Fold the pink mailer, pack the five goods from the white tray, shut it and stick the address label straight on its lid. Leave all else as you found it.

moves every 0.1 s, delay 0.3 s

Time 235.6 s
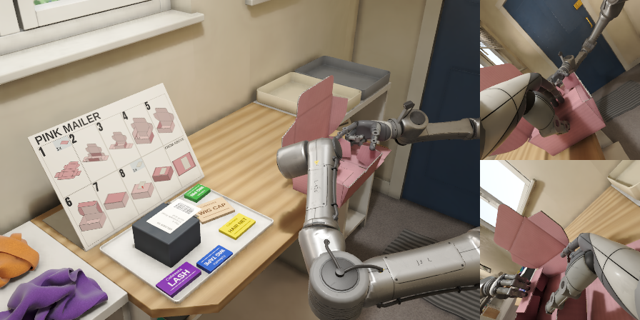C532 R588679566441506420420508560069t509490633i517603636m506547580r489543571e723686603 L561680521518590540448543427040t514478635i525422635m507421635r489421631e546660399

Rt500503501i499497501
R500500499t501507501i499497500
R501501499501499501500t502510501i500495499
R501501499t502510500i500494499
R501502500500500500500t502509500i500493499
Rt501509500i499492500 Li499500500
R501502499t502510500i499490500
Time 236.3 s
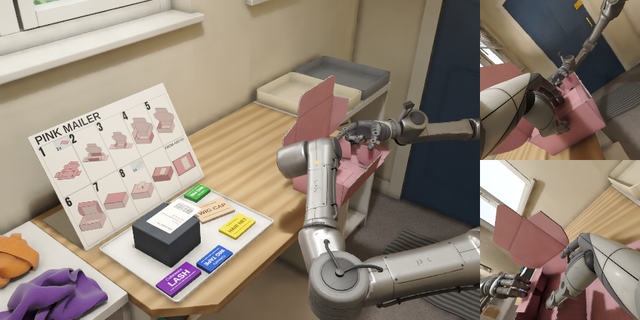C532 R588679566441507419420507559057t510499634i517598636m506547580r489543571e723688602 L561680521518590540448543427040t514478635i526421635m507421635r489421631e546660399

R500502499t502510500i499496500
R500502499t501509500i499497500
Rt501503500i500497500
Rt500502500 Lt500499499
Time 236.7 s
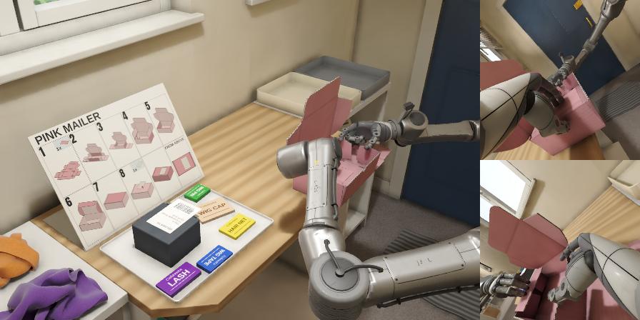C532 R588680566441507419420508559041t512510634i517588636m506547580r489543571e723689602 L561680521518590540448543427041t514478635i525421635m507421635r489421631e546660399

hold
Rt500502500
Rt500509499i500489498m500500499r500500499
Rt501522496i501477495m500500497r500500497
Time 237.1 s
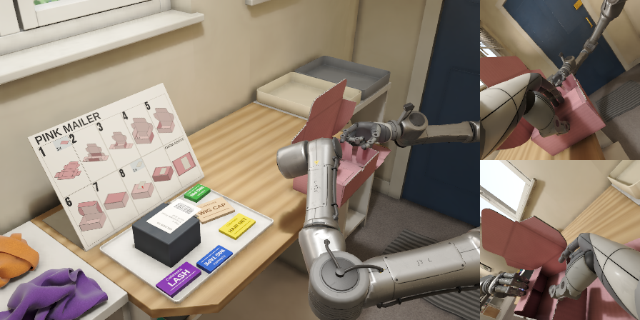C532 R588681566441507419420507559034t513515634i517584636m506547580r489543571e723689602 L561680521518590540447543427041t514478634i525421635m507421635r489421631e546660399

Rt502523496i502478495m500500496r500500497 Lm499500500
Rt500510498i500495499m500500496r500500497 Lt500498500
Rt498494501i499510502m500500497r500500497
Rt497485503i497517504m500500502r500500504
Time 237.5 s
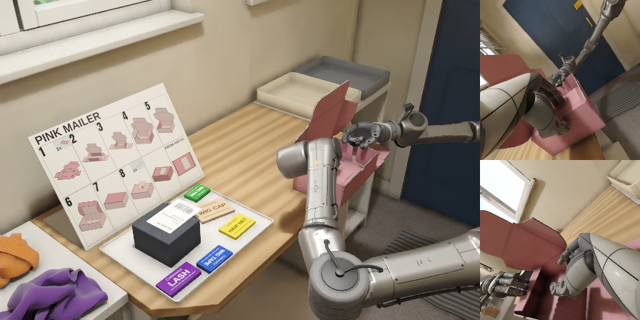C532 R588681566441507419420508559005t516534631i518564632m507547577r489543568e723689602 L561680521518590540448543427041t514478634i525421635m507421635r489421631e546660399

Rt497485503i498518503m500501504 Lm501500500
R500501500t498487502i498519502 Li501501500
Rt498489500i498517500m500500502
Ri498513499m500500502 Lt500499501
